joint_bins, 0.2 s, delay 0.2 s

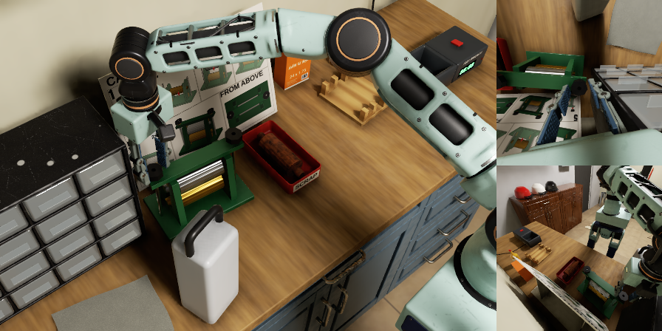R joints -1 65 54 58 -48 77 -144, 626 261 1008, 0 0 -100, -16 99 0, 44. Torso joints 431. Base. Camera -9 615 1876, 45 -44 -77, -68 -73 1

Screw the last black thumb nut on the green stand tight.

128 128 128 128 128 128 127 8 128 128 128 128
